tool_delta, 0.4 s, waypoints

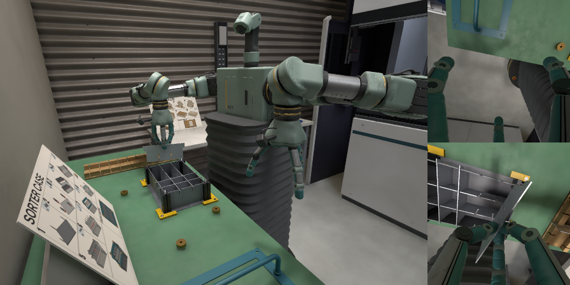R -208 303 888, 0 100 0, -24 0 97, 0, tips 0 -9 146, 6 3 146, -5 3 146. L 166 271 529, 0 100 0, -94 0 34, 142, tips 0 82 147, 71 -41 147, -71 -41 147. Base. Camera 472, -1 32 95, 100 3 0

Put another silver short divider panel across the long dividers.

R481450515501500472511t500517491i481488485m520488485 L500500500 B500500500
